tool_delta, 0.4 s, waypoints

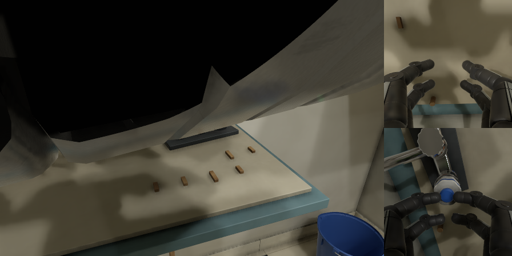R -68 210 633, 0 100 0, 16 0 -99, 16, tips 18 -17 131, 18 15 131, -18 12 131, -18 -12 130. L -229 198 457, 0 100 0, -97 0 -24, 42, tips 18 29 146, 18 -29 147, -18 -29 146, -18 29 147. Base. Camera 336, -1 41 91, 100 3 0

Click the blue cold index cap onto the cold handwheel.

R500500503500500499499t500500500i500499500m500499499r500501500 L500500500500500500501i500500500m500500500r500500499
